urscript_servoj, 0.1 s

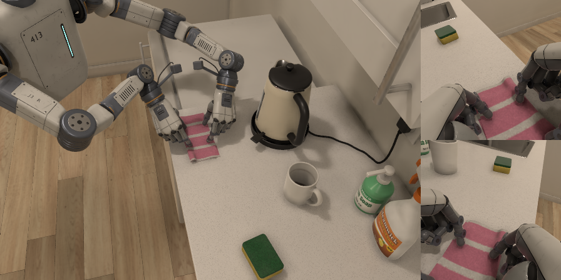R joints 63 -6 -98 90 -159 100 -33, 420 125 929, 30 33 -90, 75 -67 0, 37, tips 15 11 125, 15 82 126, 7 44 74, -10 40 66, -21 39 59. L joints 42 44 -42 74 96 -70 -31, 465 174 929, -30 -28 -91, -68 73 0, 36, tips 15 -11 124, 15 -82 125, 6 -44 74, -10 -40 66, -22 -39 59. Torso joints 651. Camera 869 -461 1782, -34 55 -77, 85 53 0
servoj([1.0953, -0.0981, -1.7089, 1.5680, -2.7776, 1.7476, -0.5760]) # right
rq_move(157) # right
set_thumb([0.015, 0.011, 0.125]) # right
set_index([0.015, 0.082, 0.126]) # right
set_middle([0.007, 0.044, 0.074]) # right
set_ring([-0.010, 0.040, 0.066]) # right
set_little([-0.021, 0.039, 0.059]) # right
servoj([0.7349, 0.7759, -0.7277, 1.2860, 1.6687, -1.2263, -0.5425]) # left
rq_move(158) # left
set_thumb([0.015, -0.011, 0.124]) # left
set_index([0.015, -0.082, 0.125]) # left
set_middle([0.006, -0.044, 0.074]) # left
set_ring([-0.010, -0.040, 0.066]) # left
set_little([-0.022, -0.039, 0.059]) # left
set_torso([0.651])

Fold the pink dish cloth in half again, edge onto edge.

servoj([1.0820, -0.1011, -1.7246, 1.5423, -2.7876, 1.7225, -0.5700]) # right
rq_move(156) # right
set_ring([-0.010, 0.041, 0.065]) # right
servoj([0.7258, 0.7615, -0.7300, 1.2576, 1.6648, -1.2152, -0.5671]) # left
set_little([-0.021, -0.039, 0.059]) # left
